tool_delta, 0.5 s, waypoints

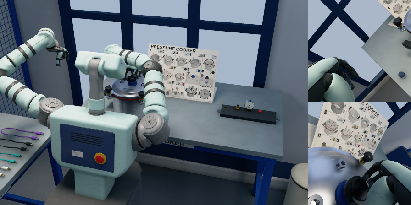R -124 878 1674, 0 100 -1, 94 0 35, 29, tips 12 11 91, 13 68 91, 5 37 53. L -476 783 1678, 0 100 -1, -29 -1 -96, 37, tips 13 -5 95, 13 -73 96, 6 -36 62. Base. Camera 1924, -1 52 85, 100 1 0

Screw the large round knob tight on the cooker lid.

R501503500500500378503t501498501i500502501m500499506 L501500499500500500499t500501500i500500500m500500499 B500500500
